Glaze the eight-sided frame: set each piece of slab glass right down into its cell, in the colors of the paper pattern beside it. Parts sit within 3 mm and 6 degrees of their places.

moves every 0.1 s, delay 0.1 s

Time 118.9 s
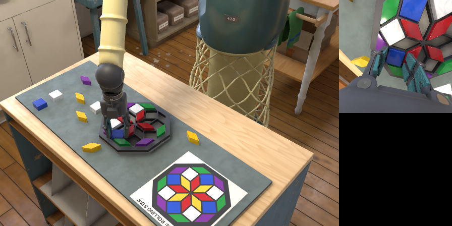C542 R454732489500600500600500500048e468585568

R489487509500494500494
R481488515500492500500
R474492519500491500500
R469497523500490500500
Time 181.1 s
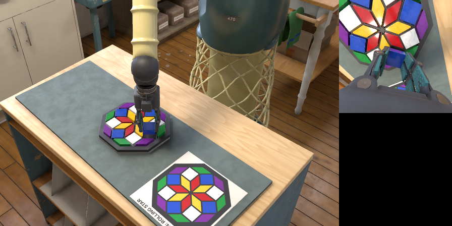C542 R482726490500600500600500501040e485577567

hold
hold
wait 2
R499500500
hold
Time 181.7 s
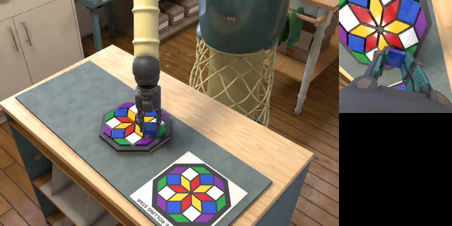C542 R482726490500600500600500500040e485576567

hold
hold
R500504500
R499509500
R499511500
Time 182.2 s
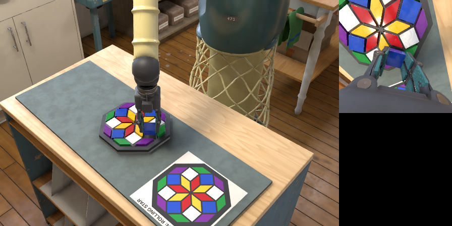C542 R482726490500600500600500500040e485577567

R500510500
R501508500
R501505500
R500503500
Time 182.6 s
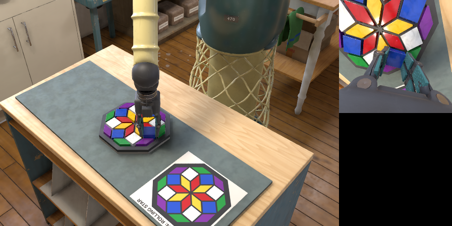C542 R482731490500600501600500500040e485580564

hold
hold
hold
hold
R500499500500499500514
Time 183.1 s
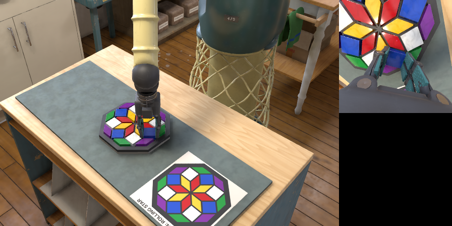C542 R482732490500600500600500500040e484580564

R500499500500499500508
hold
hold
R501496500
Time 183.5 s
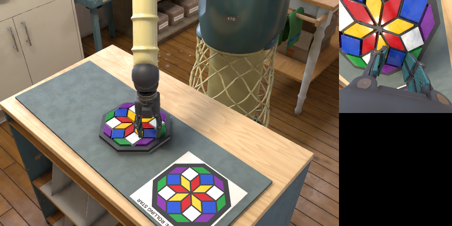C542 R482732490500600500600500501048e484580564

R501489500
R499482504
R497479509e494485516
R495474515500500500540
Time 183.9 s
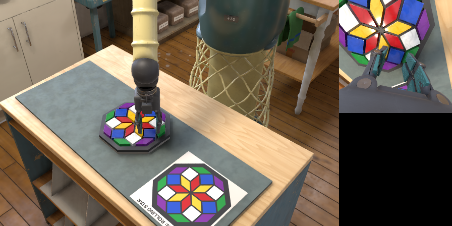C542 R481726491500600500600500501048e484577567

R493466521500500500540
R492459525500500500540
R493457527500500500536
R492458526
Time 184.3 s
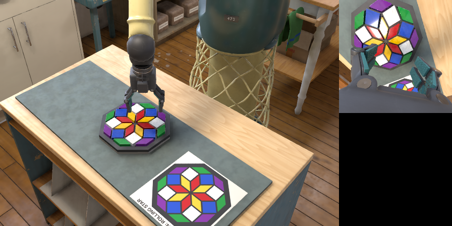C542 R478713499500600500600500501092e482566579

R491459525
R491459526
R492458526
R493462523
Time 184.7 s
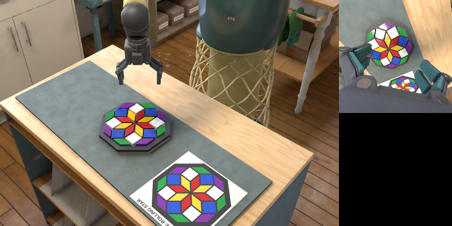C542 R474693512500600499600500501112e481554597

R495472517
R496483510
R498493504
hold
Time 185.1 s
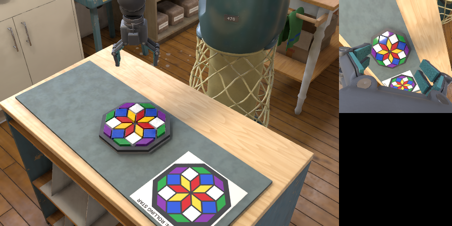C542 R472682518500600499600500501112e481548611

hold
hold
hold
hold
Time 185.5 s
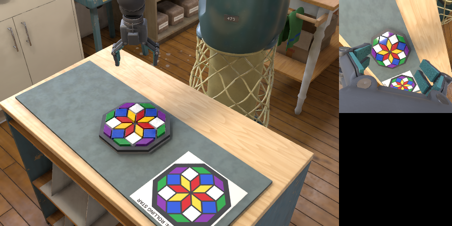C542 R472682518500600500600500501112e481548611

hold
hold
hold
hold
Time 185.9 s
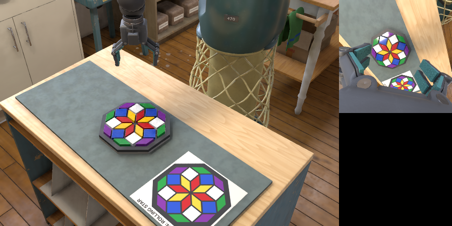C542 R472682519500600500600500501112e481548611

hold
hold
hold
hold
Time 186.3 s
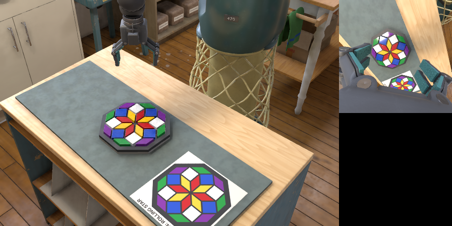C542 R472682519500600500600500501112e481548611

done
